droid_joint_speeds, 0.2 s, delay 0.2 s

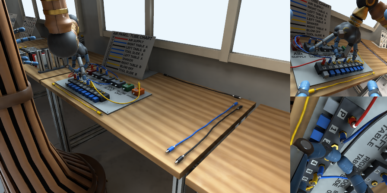R joints -84 -6 24 105 2 -100 73, 307 106 99, 0 -1 -100, 97 -24 0, 0, tips 0 -8 164, 130 0 171, 0 10 164, -121 0 175. L joints 13 -56 33 98 126 -90 33, 122 298 244, 84 -55 2, -19 -26 95, 195, tips 0 110 179, 110 0 179, 0 -109 179, -109 0 179. Torso joints 623. Camera -220 -1006 505, 63 64 -44, 72 -70 0

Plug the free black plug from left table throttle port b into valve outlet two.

[0.01, 0.00, 0.00, -0.05, 0.00, 0.05, -0.01, 1.00, 0.000, 0.000, 0.000, 0.000, 0.000, 0.000, 0.000, 0.000, 0.000, 0.000, 0.000, 0.000, 0.00, 0.00, 0.00, 0.00, 0.00, 0.00, 0.00, 0.00, 0.000, 0.000, 0.000, 0.000, 0.000, 0.000, 0.000, 0.000, 0.000, 0.000, 0.000, 0.000, 0.000]
